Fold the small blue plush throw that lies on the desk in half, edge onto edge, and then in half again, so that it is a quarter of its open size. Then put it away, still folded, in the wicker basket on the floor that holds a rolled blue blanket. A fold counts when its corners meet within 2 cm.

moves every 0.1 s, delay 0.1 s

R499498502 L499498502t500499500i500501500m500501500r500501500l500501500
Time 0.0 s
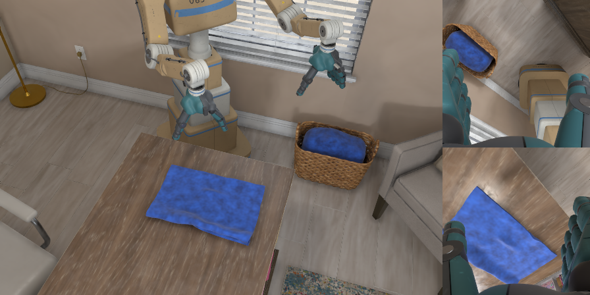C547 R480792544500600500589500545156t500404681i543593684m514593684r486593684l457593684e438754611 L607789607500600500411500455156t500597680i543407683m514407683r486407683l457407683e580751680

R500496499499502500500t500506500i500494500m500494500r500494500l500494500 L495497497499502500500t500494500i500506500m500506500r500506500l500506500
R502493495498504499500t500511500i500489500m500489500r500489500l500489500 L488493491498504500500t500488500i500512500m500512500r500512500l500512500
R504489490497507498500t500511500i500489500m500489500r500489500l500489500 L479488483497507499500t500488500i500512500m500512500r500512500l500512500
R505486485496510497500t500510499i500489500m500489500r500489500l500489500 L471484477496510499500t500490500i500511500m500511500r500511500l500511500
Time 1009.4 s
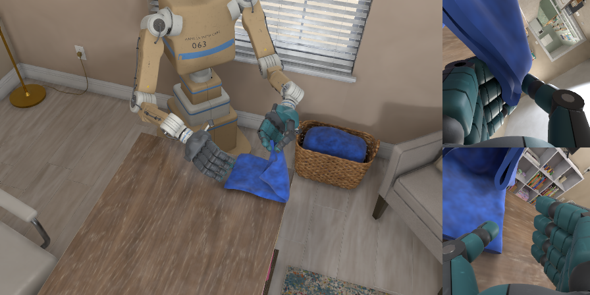C547 R506816514580534450476443421053t500459681i543538684m514538684r486538684l457538684e413819614 L551792519466522409568439459001t500517681i543490684m514490684r486490684l457490684e559800658

R498498499503502497500 L497499506
R500498501501501499500 L499498504500501499500
R500498502
hold
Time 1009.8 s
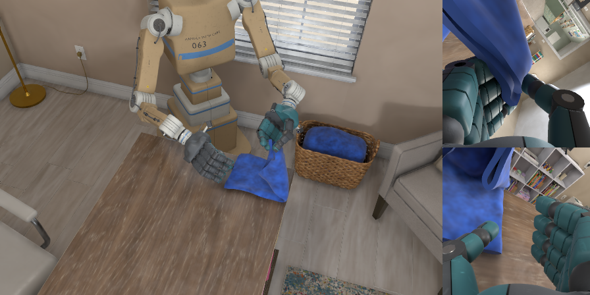C547 R506816513580534450473446420053t500459681i543538684m514538684r486538684l457538684e413819614 L551792520464524410565437457001t500517681i543490684m514490684r486490684l457490684e560800658

hold
hold
hold
L500498502
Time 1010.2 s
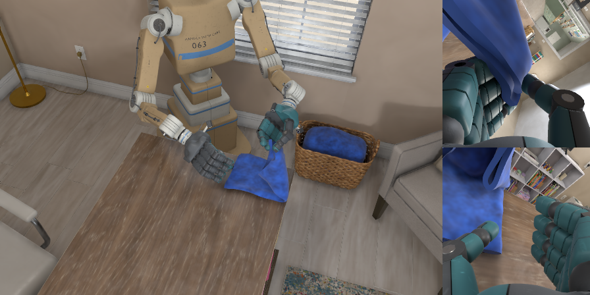C547 R506816513580534450473446420053t500459681i543538684m514538684r486538684l457538684e413819614 L551792519464524410565437457001t500517681i543490684m514490684r486490684l457490684e560800658

R501498502
hold
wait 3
R506498505501501499500
R513499508503503497500
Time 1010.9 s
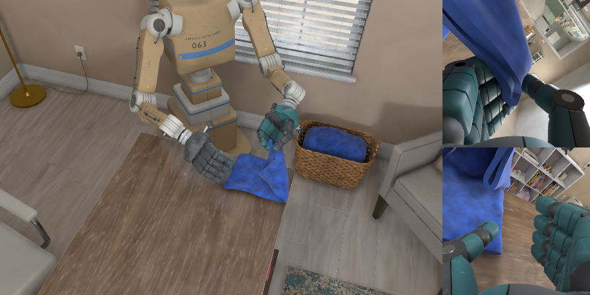C547 R507816514580533450472447420053t500459681i543538684m514538684r486538684l457538684e413820614 L551792519464524410565437457001t500517681i543490684m514490684r486490684l457490684e560800658

R516499509504503496500
R516498509504503497500
R516498509504503497500
R516499509504503497500
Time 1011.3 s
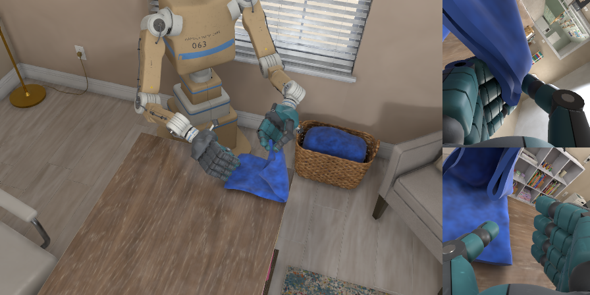C547 R514816517579532448466454418053t500459681i543538684m514538684r486538684l457538684e419823616 L551792519464524410565437457001t500517681i543490684m514490684r486490684l457490684e560800658

R515499509504503497500
R515499509503503496500
R516499509503503496500
R516500509504503497500
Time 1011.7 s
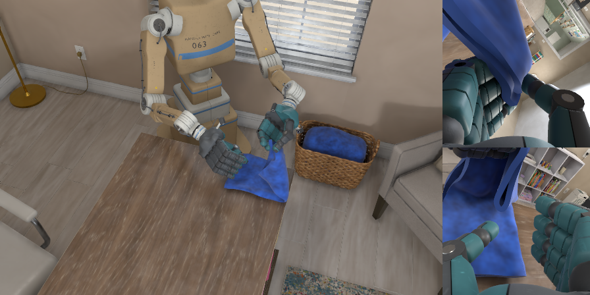C547 R521817520578531446459460418053t500459681i543538684m514538684r486538684l457538684e425826619 L551792519464524410565437457001t500517681i543490684m514490684r486490684l457490684e560800658

R516498509504503497500
R516499509504503497500
R516499507503503497500
R517500505503502497500
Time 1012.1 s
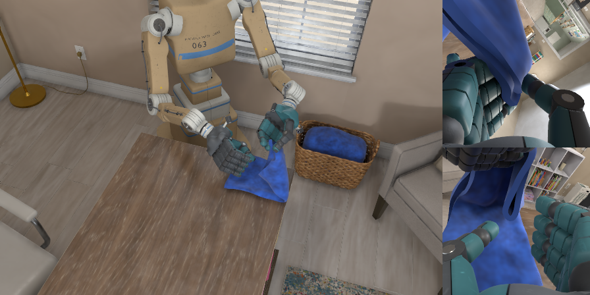C547 R528817523577531445454467418053t500459681i543538684m514538684r486538684l457538684e432828622 L551792519464524410565437457001t500517681i543490684m514490684r486490684l457490684e560800658

R516501501502501498500
R516502497501501499500
R515503495
R513503494
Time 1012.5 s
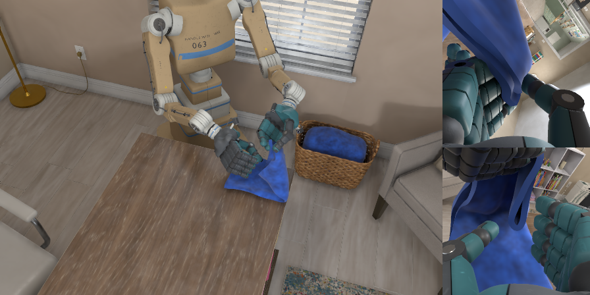C547 R535819521577530444452470417053t500459681i543538684m514538684r486538684l457538684e438827621 L551792519464524410565437457001t500517681i543490684m514490684r486490684l457490684e560800658

R511501494
R509501496
R507500497
R505500498
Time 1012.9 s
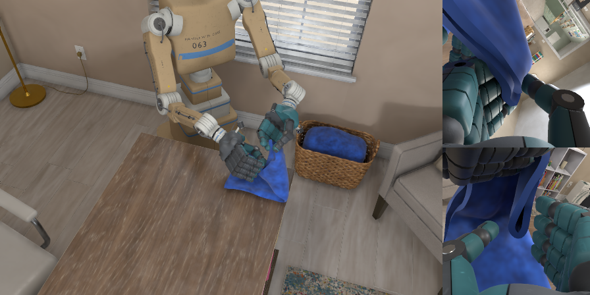C547 R539820518577530444452470417053t500459681i543538684m514538684r486538684l457538684e442825620 L551792519464524410565437457001t500517681i543490684m514490684r486490684l457490684e560800658

R504500498
R505500499
R506499499
R505500498
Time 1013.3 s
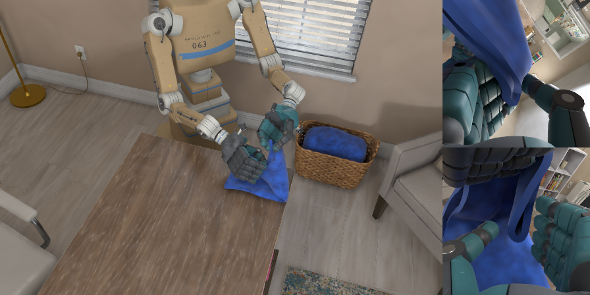C547 R541822517577530444452470417053t500459681i543538684m514538684r486538684l457538684e444823619 L551792519464524410565437457001t500517681i543490684m514490684r486490684l457490684e560800658

R505499498
R505500499
R505500499
R505499499
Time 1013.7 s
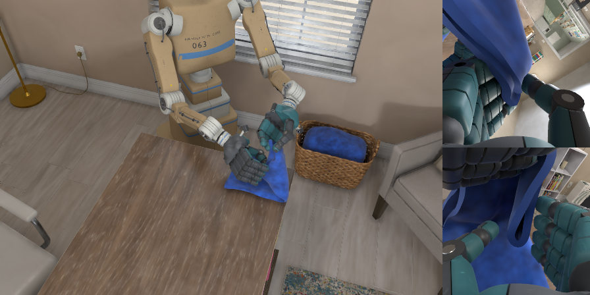C547 R543823515577530444452470417053t500459681i543538684m514538684r486538684l457538684e446822618 L551792519464524410565437457001t500517681i543490684m514490684r486490684l457490684e560800658

R503498500
hold
hold
R499498502t500506499i500495500m500495500r500495500l500495500
R498498502
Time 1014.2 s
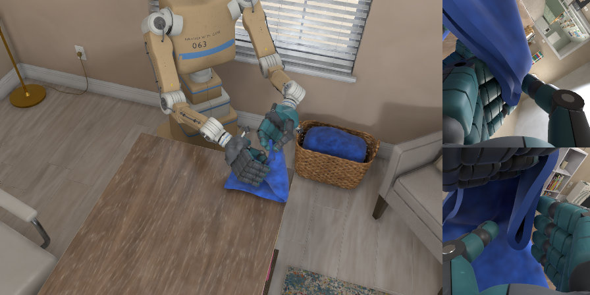C547 R544823515577530444452470418053t500459681i543538684m514538684r486538684l457538684e446822618 L551792519464524410565437457001t500517681i543490684m514490684r486490684l457490684e560800658

Ri500495500m500495500r500495500l500495500
R498497502t500505500i500495500m500495500r500495500l500495500
Rt500505500i500495500m500495500r500495500l500495500
R498498502i500495500m500495500r500495500l500495500
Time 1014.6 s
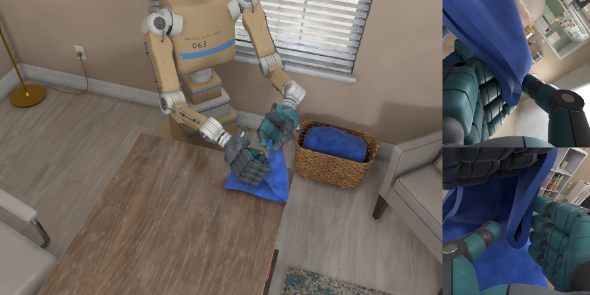C547 R543822515577530444452470418041t500464680i543532683m514532683r486532683l457532683e446822618 L551792519464524410565437457001t500517681i543490684m514490684r486490684l457490684e560800658

Rt500505500i500495500m500495500r500495500l500495500
R499497503t500505500i500495500m500495500r500495500l500495500
Ri500495500m500495500r500495500l500495500
Rt500504500i500495500m500495500r500495500l500495500
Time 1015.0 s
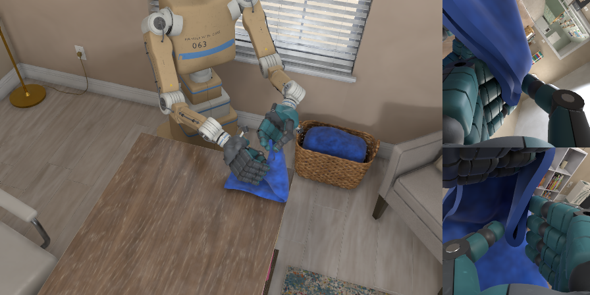C547 R542822515577530444452470418031t500469680i543526683m514526683r486526683l457526683e445822618 L551792519464524410565437457001t500517681i543490684m514490684r486490684l457490684e560800658

R500498501t500504500i500495500m500495500r500495500l500495500
Rt500504500i500495500m500495500r500495500l500495500
R500498502t500504500i500495500m500495500r500495500l500495500
Rt500504500i500495500m500495500r500495500l500495500
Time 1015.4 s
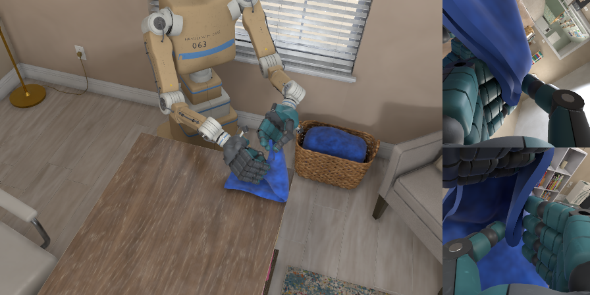C547 R542822515577530444452470418021t500473680i543520683m514520683r486520683l457520683e445822618 L551792519464524410565437457001t500517681i543490684m514490684r486490684l457490684e560800658

Rt500504500i500495500m500495500r500495500l500495500
Rt500504500i500495500m500495500r500495500l500495500
Rt500504500i500495500m500495500r500495500l500495500
Rt500504500i500495500m500495500r500495500l500495500
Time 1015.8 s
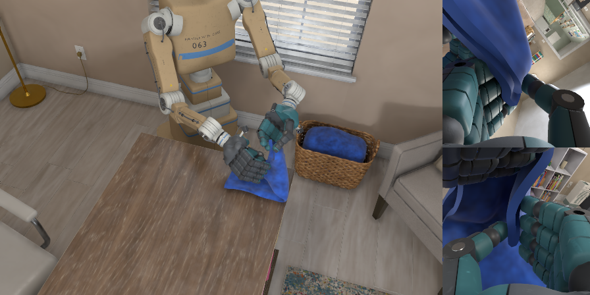C547 R542822515577530444452470418011t500477680i543514683m514514683r486514683l457514683e445822618 L551792519464524410565437457001t500517681i543490684m514490684r486490684l457490684e560800658

Rt500504500i500495500m500495500r500495500l500495500
Rt500504500i500495500m500495500r500495500l500495500
Rt500504500i500495500m500495500r500495500l500495500
Rt500505500i500495500m500495500r500495500l500495500
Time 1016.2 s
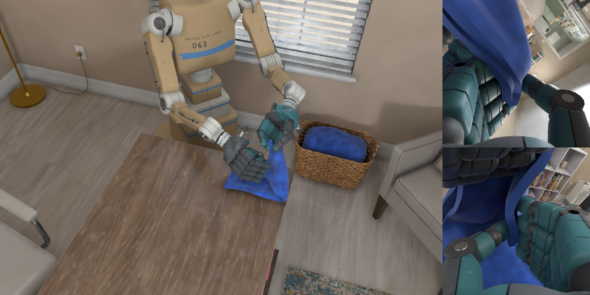C547 R542822515577530444452470418004t500480680i543509684m514509684r486509684l457509684e445822618 L551792519464524410565437457001t500517681i543490684m514490684r486490684l457490684e560800658

Rt500501500i500499500m500499500r500499500l500499500
Rt500511496i500495498m500495498r500495498l500495498
Rt500520492i500491496m500491496r500491496l500491496 L499498503500501499500
R498497500498499502500t500527487i500487494m500487494r500487494l500487494 L498500505500503497500
R496496498495497504500t500525488 L497502507499504494500
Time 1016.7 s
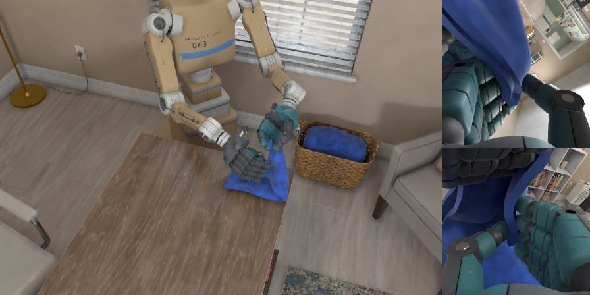C547 R542822515577530444452470418000t500481680i543507684m514507684r486507684l457507684e445822618 L551793520463525410564437456001t500517681i543490684m514490684r486490684l457490684e560799658

R496495497494496505500i500489495m500489495r500489495l500489495 L497503508499505493500
R496495497494497505500 L496503509499506493500
R496495497494497504500 L496503509499506493500
R496496498494497504500 L496503509499505493500
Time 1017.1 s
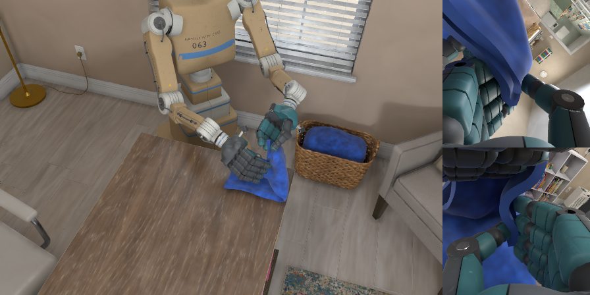C547 R540821513578531445459460418000t500482680i543506683m514506683r486506683l457506683e443820616 L549795522459527413554430453001t500517680i543490684m514490684r486490684l457490684e561800659

R496496498495496505500 L496504508499505493500
R496496497495496505500 L496504508499506493500
R496496497494497505500 L496504508499506493500
R496496498493497505500 L496504509499505493500
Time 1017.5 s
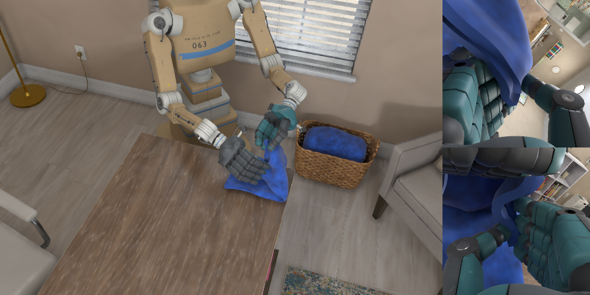C547 R539821511578532447466450420000t500482680i543506683m514506683r486506683l457506683e442818614 L548797525455530416542424450000t500517680i543490684m514490684r486490684l457490684e561801659

R496496499494496505500 L496504509499505493500
R495496499494496505500 L495504508499506494500
R495496499494496505500 L495504508499506494500
R495497499494496505500 L495504508499505494500
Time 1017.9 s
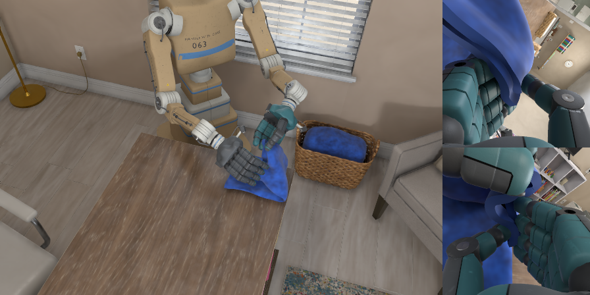C547 R537820510579533448475440424000t500482680i543506683m514506683r486506683l457506683e441817612 L546800528452534419530420449000t500517680i543490684m514490684r486490684l457490684e561802660

R495497499494496505500 L495504509499505493500
R495497500494496505500 L494504509499505493500
R495497500494496505500 L494505508499505494500
R495497500493496505500 L495505507499505495500
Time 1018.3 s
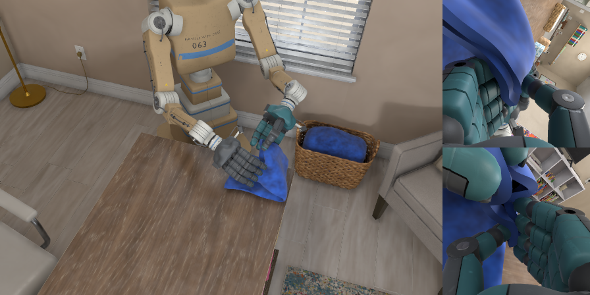C547 R534820509579535450484432428000t500482680i543506683m514506683r486506683l457506683e439815610 L543803530450537422518416449000t500516680i543490684m514490684r486490684l457490684e561803661

R495498500493496505500 L495505508499505494500
R495498501494496505500 L495505508499505494500
R495498501494496505500 L494505508499505495500
R495498501494496505500 L494505507499505495500
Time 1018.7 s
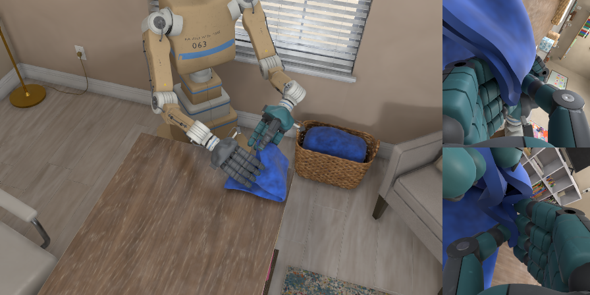C547 R532820508580536451494425434000t500482680i543506683m514506683r486506683l457506683e437815609 L541806533447540425507414449000t500516680i543490684m514490684r486490684l457490684e560804661

R494499502494496505500 L494505507499505494500
R494498502494496505500 L494505507499504494500
R494499502494496505500 L493505508499504495500
R495499502494496505500 L493505507499505495500
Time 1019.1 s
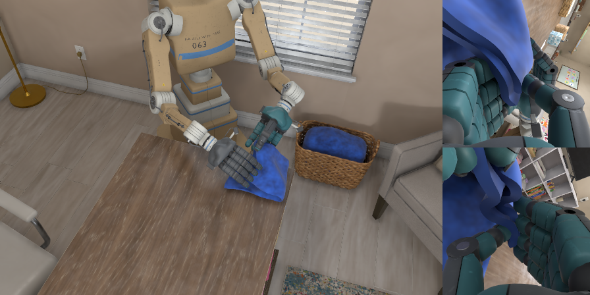C547 R529820508580538453504419441000t500482680i543506683m514506683r486506683l457506683e435814609 L539809535446543428496413450000t500516680i543490684m514490684r486490684l457490684e559806662

R494499502494496505500 L494506507499505495500
R494499502494496505500 L494506507499504495500
R494499503494496505500 L494506507499504495500
R494499503494496505500 L493505507499505495500
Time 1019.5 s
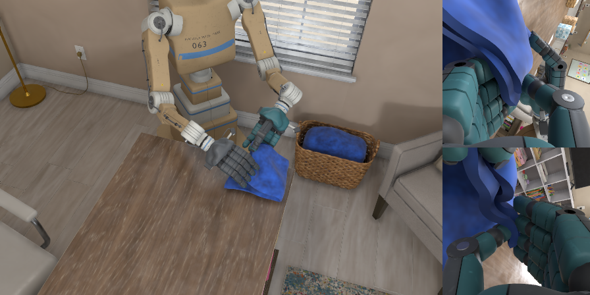C547 R527821508580540454514415450000t500482680i543506683m514506683r486506683l457506683e433814608 L536813538445546431486413453000t500516680i543490684m514490684r486490684l457490684e558807662

R494499502495496505500 L494505507499505495500
R494500502495495505500 L494505507499505495500
R493500503494495505500 L493505506499505495500
R492501504494495505500 L492506506499505495500
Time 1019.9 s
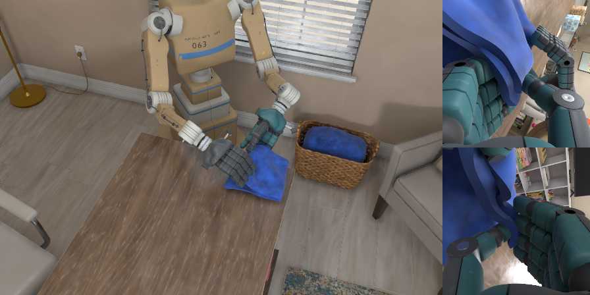C547 R524822508580542456523412458000t500482680i543506683m514506683r486506683l457506683e431813608 L533816540444550434476414455000t500516680i543490684m514490684r486490684l457490684e556808662

R492501504495496505500 L492506506499504495500
R493500503495496505500 L494505506499504495500
L497502504500503497500
R499498502499499501500 L499500503
